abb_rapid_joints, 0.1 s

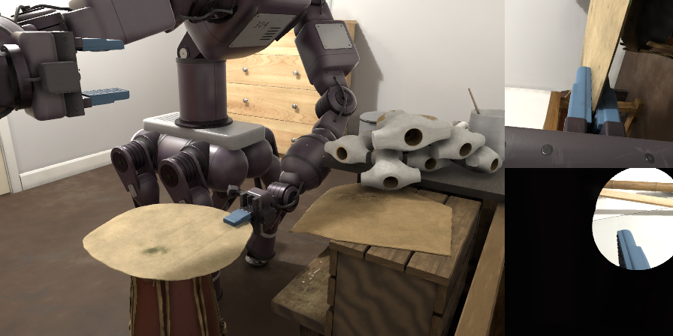R joints 8 71 48 63 163 -115 -4, 493 -674 850, 22 98 1, 0 -1 100, 50. L joints 90 -1 -97 53 36 26 98, 435 -362 485, -15 -99 -6, 2 6 -100, 2. Torso joints 8. Camera 945 -997 899, -55 77 -33, 81 58 0
T_ROB_R: MoveAbsJ [7.9,71.2,47.7,63.1,163.4,-115.4,-4.1], vmax, fine, tool0;
T_ROB_R: g_MoveTo 50.1;
T_ROB_L: MoveAbsJ [90.2,-0.6,-96.7,53.2,35.9,25.8,97.5], vmax, fine, tool0;
T_ROB_L: g_MoveTo 2.4;
Set_torso [8.0];

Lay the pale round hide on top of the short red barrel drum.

T_ROB_L: MoveAbsJ [90.0,-1.5,-97.3,51.0,35.7,28.0,98.6], vmax, fine, tool0;
T_ROB_L: g_MoveTo 0.0;
